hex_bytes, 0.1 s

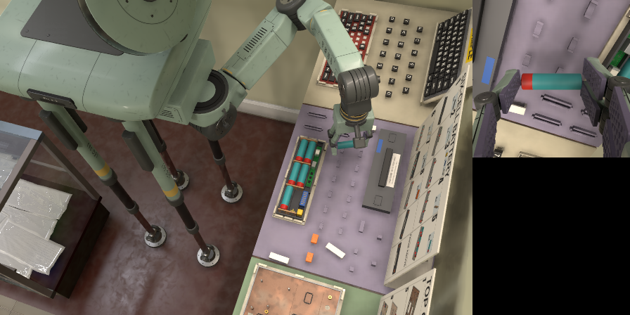R 148 1103 621, 0 100 1, -100 0 -7, 64. Camera 1991, -11 87 47, 99 12 0

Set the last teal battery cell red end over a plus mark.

8A68958017F87F5A16835
